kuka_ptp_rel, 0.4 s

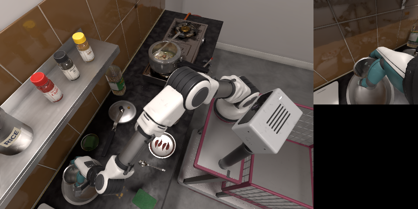R joints -48 48 16 78 97 -55 -14, 817 502 162, 47 50 -73, 74 -67 2, 54, tips 16 10 124, 21 78 125, 4 81 125, -12 79 121. Camera 455 463 869, 21 -47 -86, -93 -37 -3

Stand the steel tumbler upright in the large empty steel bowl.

PTP_REL {A1 -0.94, A2 5.02, A3 -1.16, A4 -1.91, A5 -2.65, A6 1.00, A7 3.75}
GRIP(39.8)
